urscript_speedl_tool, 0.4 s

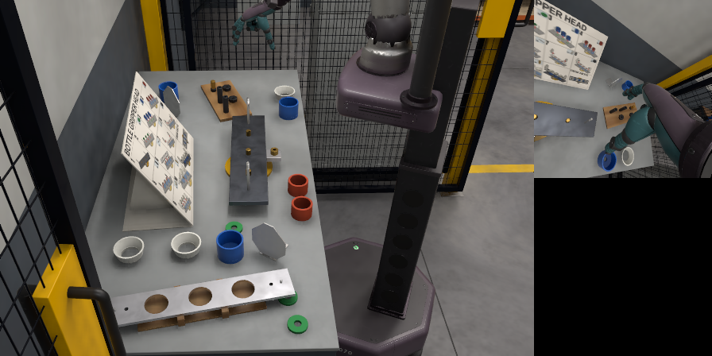R -37 696 1491, 0 100 0, -95 0 32, 96, tips 15 -12 123, 23 106 124, 6 106 125, -10 40 66, -21 39 60. Base. Camera 1033, 0 63 77, 100 0 0

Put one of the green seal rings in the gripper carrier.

speedl(in_tool([0.143, -0.031, 0.103, -0.01, 0.00, -0.21]), a=5)
rq_move(0)
set_thumb([0.000, 0.000, 0.000])
set_index([0.000, 0.000, 0.000])
set_middle([0.000, 0.000, 0.000])
set_ring([0.000, 0.000, 0.000])
set_little([0.000, 0.000, 0.000])
set_base([0.000, 0.000, 0.000])
